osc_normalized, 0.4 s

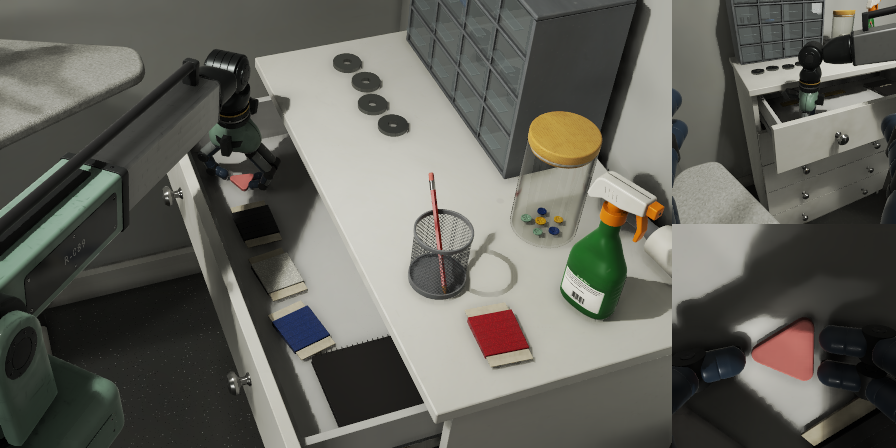R 740 -115 810, 6 -3 -100, 13 -99 4, 43, tips 0 -32 130, 12 28 130, -12 28 129. L 631 289 1110, 40 -91 -7, -92 -39 -9, 126, tips 0 75 145, 12 -74 147, -12 -74 147. Camera -382 -784 2002, 65 28 -70, 42 -90 3

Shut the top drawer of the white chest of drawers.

[0.001, 0.001, 0.035, 0.000, 0.000, 0.000, 0.25, 0.000, 0.007, 0.000, 0.000, 0.000, 0.000, 0.000, 0.000, 0.000, 0.000, 0.000, 0.000, 0.000, 0.000, 0.000, -1.00, 0.000, 0.000, 0.000, 0.000, 0.000, 0.000, 0.000, 0.000, 0.000]
